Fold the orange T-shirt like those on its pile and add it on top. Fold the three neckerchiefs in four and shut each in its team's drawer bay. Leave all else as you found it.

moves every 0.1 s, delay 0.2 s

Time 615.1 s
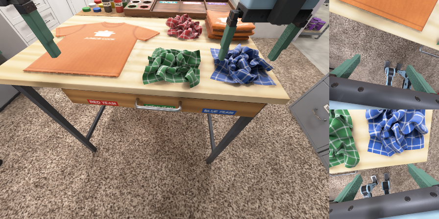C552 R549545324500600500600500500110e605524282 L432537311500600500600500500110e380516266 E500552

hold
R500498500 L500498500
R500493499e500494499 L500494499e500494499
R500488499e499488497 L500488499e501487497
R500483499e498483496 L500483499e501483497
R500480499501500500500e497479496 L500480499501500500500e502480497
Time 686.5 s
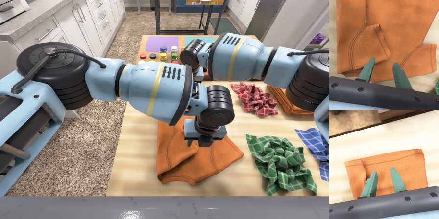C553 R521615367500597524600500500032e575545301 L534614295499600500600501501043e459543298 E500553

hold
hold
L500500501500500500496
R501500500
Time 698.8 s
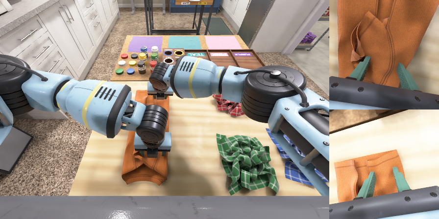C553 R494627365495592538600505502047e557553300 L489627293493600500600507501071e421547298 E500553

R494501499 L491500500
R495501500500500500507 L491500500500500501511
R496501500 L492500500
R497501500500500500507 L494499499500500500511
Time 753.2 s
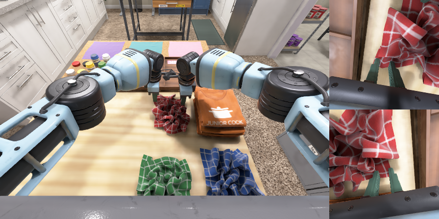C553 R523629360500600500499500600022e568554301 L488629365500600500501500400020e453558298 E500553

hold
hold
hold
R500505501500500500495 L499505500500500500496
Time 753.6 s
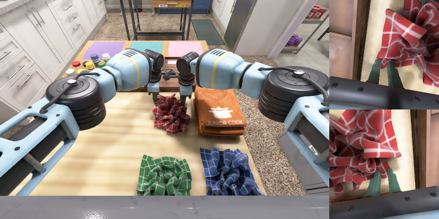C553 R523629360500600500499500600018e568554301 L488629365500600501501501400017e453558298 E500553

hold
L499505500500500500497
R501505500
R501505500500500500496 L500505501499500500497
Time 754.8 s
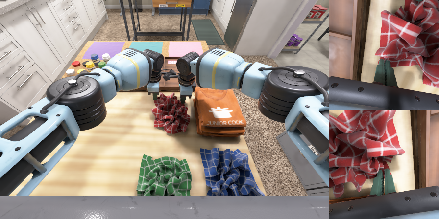C553 R523629360500600500499500600005e568554301 L488629365500600501501501400002e454558298 E500553

hold
hold
hold
hold
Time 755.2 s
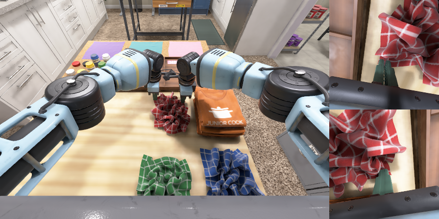C553 R523629360500600501499499600000e568554301 L488629365500600501501501400004e453558298 E500553

hold
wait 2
R500505500499501500514
R500504500499501500509
R500504500500500500500
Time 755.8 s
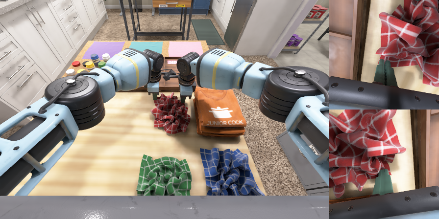C553 R523629360500600501499499600000e568554301 L488629365500600501501501400002e453558298 E500553

R500504500500500500497
hold
R500504500500500500507
hold
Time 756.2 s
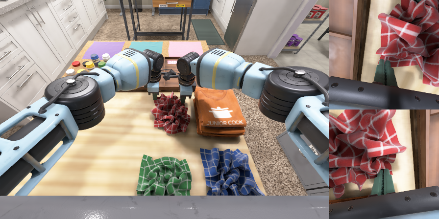C553 R522629360500600501499499600002e568554301 L488629365500600501501501400002e453558298 E500553

hold
R501504500499500499508
hold
hold
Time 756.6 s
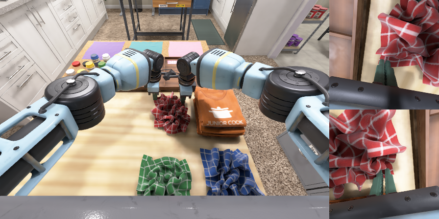C553 R522629360500600501499499600013e568554301 L488629365500600501501501400002e453558298 E500553

R500503500
R500503500500500500508
hold
hold
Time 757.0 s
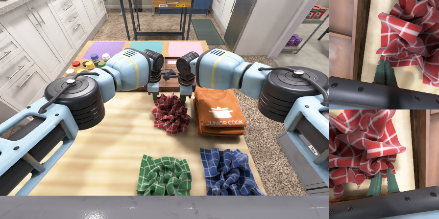C553 R522629360500600500499500600020e568554301 L488629365500600501501501400002e453558298 E500553

hold
R500503500500500500508
R500502500
R500500500499500500505
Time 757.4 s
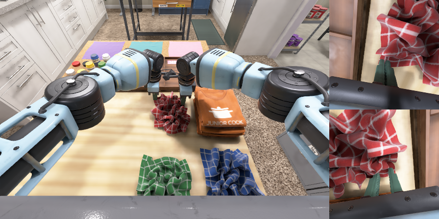C553 R522629360500600501499499600028e568554301 L488629365500600501501501400002e453558298 E500553

R500497500
R500495500500500500504
R500494499
R499496498500500500505
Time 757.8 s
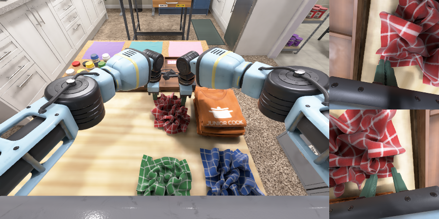C553 R522628360500600500499500600038e568553301 L488629365500600501501501400002e453558298 E500553

R499499497
hold
hold
R500501500
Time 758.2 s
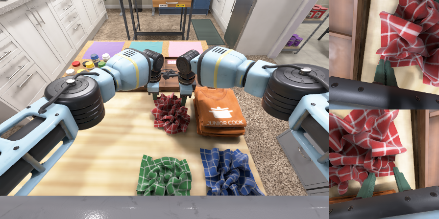C553 R522627359500600500499500600043e569552301 L488629365500600501501501400002e453558298 E500553

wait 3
R500504500
R501507500
R501507500
R502505500
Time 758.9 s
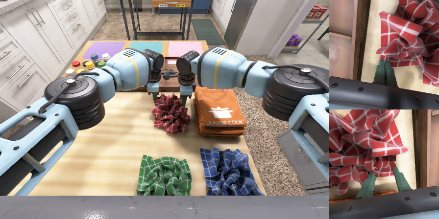C553 R522628358500600500499500600043e570553301 L488629365500600501501501400002e453558298 E500553

hold
hold
R500502500500500500496
hold
hold
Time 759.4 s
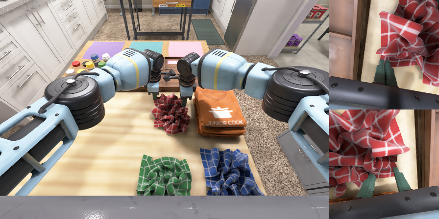C553 R523629358500600500499500600043e570554301 L488629365500600501501501400002e453558298 E500553

hold
R500502501500500500497
hold
hold
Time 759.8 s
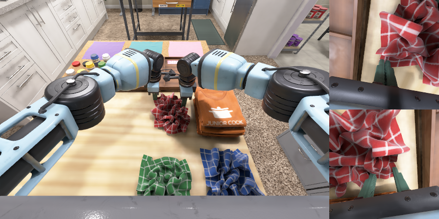C553 R523629358500600500499500600039e570554301 L488629365500600501501501400002e453558298 E500553

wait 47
R500502501500500500496
hold
hold
hold
R500502500500500500496
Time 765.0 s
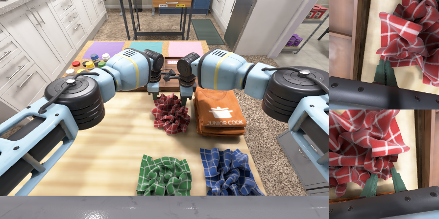C553 R523629358500600500499500600033e570554301 L488629365500600501501501400002e453558298 E500553

hold
hold
R500502501500500500497
hold
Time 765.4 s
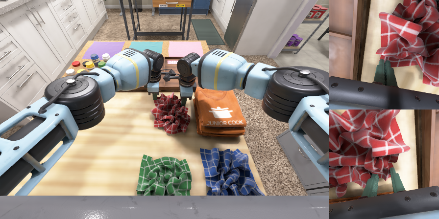C553 R523629358500600500499500600029e570554301 L488629365500600501501501400002e453558298 E500553

hold
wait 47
R500502500500500500496
hold
R500502501
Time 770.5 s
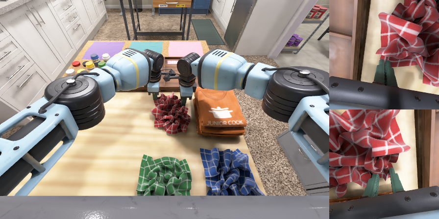C553 R523629358500600500499500600024e570554301 L488629365500600501501501400002e453558298 E500553

hold
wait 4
R500502501500500500497
R500502501500500500497
R500502500500500500497
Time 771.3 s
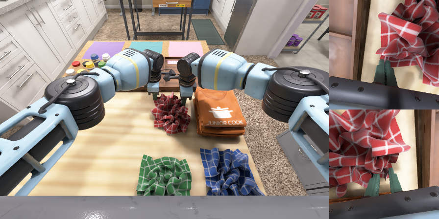C553 R523629358500600500499500600021e570554301 L488629365500600501501501400002e453558298 E500553

hold
hold
R500502501500500500497
hold
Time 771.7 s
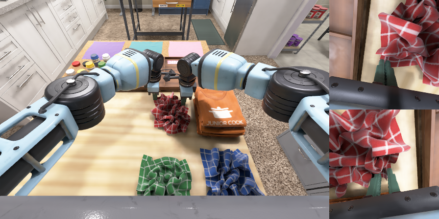C553 R523629358500600500499500600016e570554301 L488629365500600501501501400002e453558298 E500553

hold
R500502500500500500497
hold
hold
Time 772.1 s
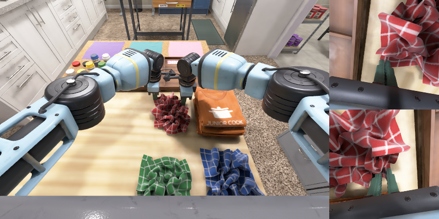C553 R523629358500600500499500600013e570554301 L488629365500600501501501400002e453558298 E500553

R500502501500500500497
hold
R500502500500500500503
R500502500500500500497
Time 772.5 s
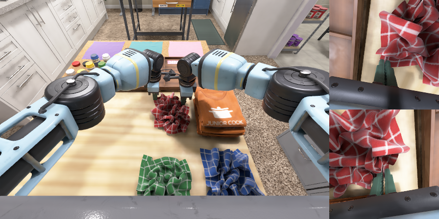C553 R523629358500600501499499600006e570554301 L488629365500600501501501400002e453558298 E500553

R500502500500500500497
hold
R500502501500500500505
R500502501499500500495
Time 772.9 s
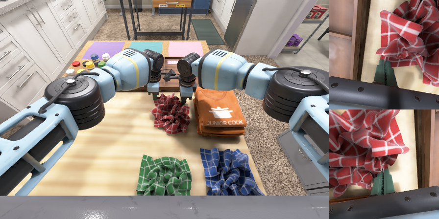C553 R523629358500600501499499600002e571554301 L488629365500600501501501400002e453558298 E500553

hold
hold
hold
hold
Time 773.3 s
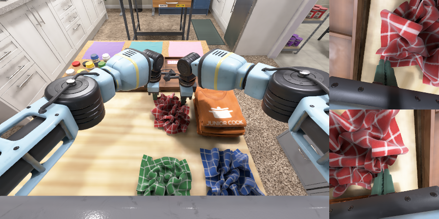C553 R523629358500600500499500600002e570554301 L488629365500600501501501400002e453558298 E500553

hold
R498493500e501492501 L499496497
R497484500e502487502 L498487495
R496477499e503485501 L495479494e477483506
R497477498 L494475492e477481504
R497476497 L493473492e476482503
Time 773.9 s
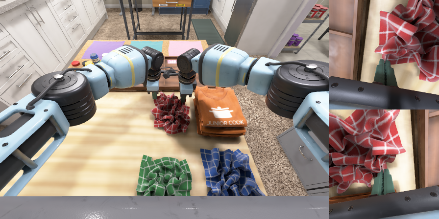C553 R522623358500600500499500600002e571549301 L487624363500600501501501400002e445554299 E500553

R497475496 L492473491e476483503
R497472496 L489471492e477482502
R497470496 L487469492e476482500
R497468495 L485467490e474480499
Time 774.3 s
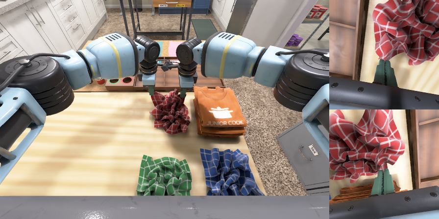C553 R520612356500600500499500600002e573543301 L483612359500600501501501400002e434546300 E500553

R496467493 L483466487499500500500
R496464491 L481462487
R496463490 L480461487
R496463490e502477497 L481463487
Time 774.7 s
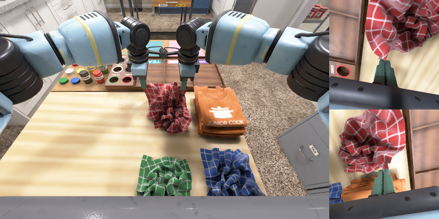C553 R519596353500600500499500600002e575535300 L476595354500600501501501400002e422536298 E500553

R496463490 L483464488
R496463491 L487463490
R497464491 L490464491
R498462492 L493463491e493481494
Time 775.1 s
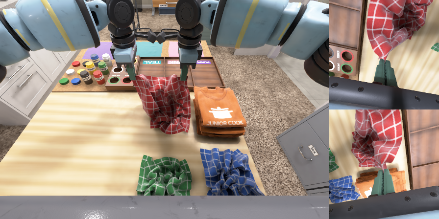C553 R517581349500600500499500600002e577526299 L469580349500600501501501400002e413529295 E500553

R500463492 L494463491e495480494
R502464492 L496464492e498481494
R504465493e501481494 L497466493e500483495
R504465495 L497466493
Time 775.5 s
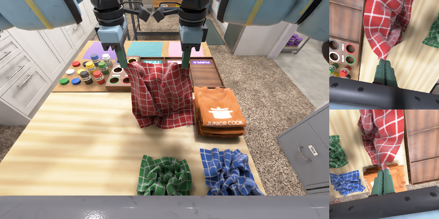C553 R517563345500600500499500600002e577518297 L466563345500600501501501400002e410520292 E500553

R505465497 L497466493
R506469496 L498469494
R507467496 L499467496
R509467495 L499466496
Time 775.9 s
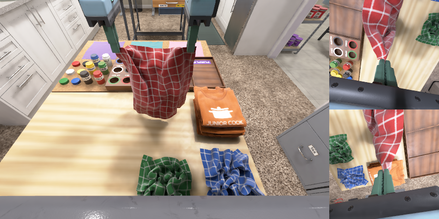C553 R519549343500600500499500600002e577511295 L465549342500600500501500400002e411514291 E500553

R510467495e500482491 L499466496e508477492
R510466494 L499466496e510473490
R510468494 L500468497e511479492
R506481496 L501481499
